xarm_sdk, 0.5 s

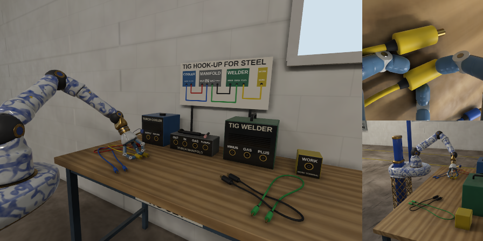R 521 -218 870, 1 -57 -82, -86 -42 28, 34, tips 0 -25 132, 21 13 132, -21 13 132. Base. Camera -267 -777 1216, 92 37 -15, 38 -93 2
arm.set_servo_cartesian([520.7, -218.5, 869.8, 160.9, -29.7, -54.3])
arm.set_gripper_position(201)
arm.move_thumb(0.0, -25.1, 132.3)
arm.move_index(21.1, 12.8, 132.4)
arm.move_middle(-21.1, 12.7, 132.4)
base.move(0.0, 0.0, 0.0)

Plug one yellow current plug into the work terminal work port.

arm.set_servo_cartesian([516.8, -218.1, 867.5, 160.6, -29.7, -73.9])
arm.set_gripper_position(208)
arm.move_thumb(0.0, -25.3, 132.5)
arm.move_index(21.3, 13.0, 132.5)
arm.move_middle(-21.3, 12.9, 132.5)
base.move(0.1, 0.2, 0.0)
